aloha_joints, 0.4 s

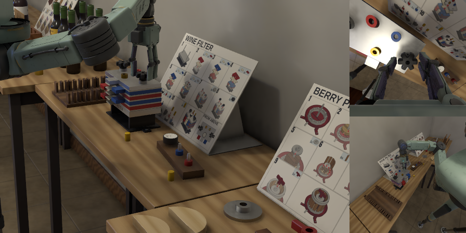R joints 43 105 -70 117 -67 100 19, 604 127 186, 0 0 -100, 86 -51 0, 54. Torso joints 591. Base. Camera 664 -1549 655, 2 94 -34, 100 -1 3
[0.750, 1.832, -1.223, 2.034, -1.175, 1.753, 0.336, 0.45, 0.591, 0.000, 0.000, 0.000]

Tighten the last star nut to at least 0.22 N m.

[0.746, 1.825, -1.216, 2.035, -1.180, 1.763, -0.560, 0.45, 0.590, 0.000, 0.000, 0.000]
